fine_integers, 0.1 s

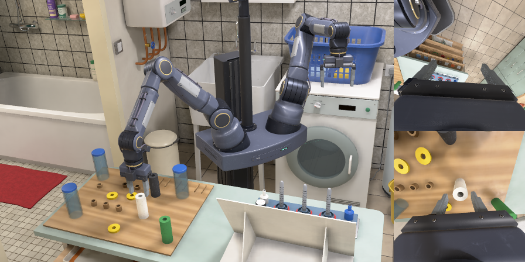R 193 -635 125, 0 0 -100, 76 65 0, 56. L 247 279 353, 17 -11 -98, 56 83 0, 110. Base. Camera 1595 -1024 1125, -80 37 -47, 46 89 -8
19293,-63509,12533,13174,28499,21,5571,24679,27949,35320,8696,28165,-865,11000,0,0,0

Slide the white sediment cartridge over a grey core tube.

19302,-63459,11975,13173,28502,15,5571,24661,27937,35326,8694,28160,-873,11000,-1,9,2
